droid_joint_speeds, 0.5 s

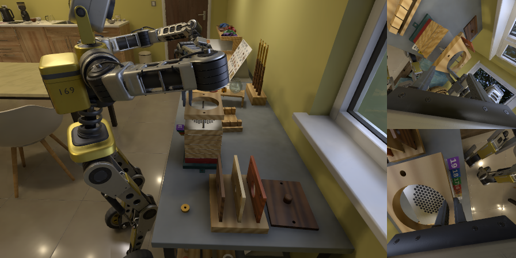R joints 106 45 -99 125 -80 86 19, 341 -140 261, 0 0 -100, -87 50 0, 13. L joints 90 25 -77 79 -54 75 55, 460 -28 357, -23 -69 -68, 13 -72 68, 75. Torso joints 436. Base. Camera -10 -851 653, 39 74 -55, 88 -47 0

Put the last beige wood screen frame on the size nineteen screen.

[-0.12, 0.00, -0.08, 0.02, -0.16, -0.08, 0.03, 1.00, 0.00, 0.00, 0.00, 0.00, 0.00, 0.00, 0.00, 0.32, 0.000, 0.000, 0.000, 0.000]
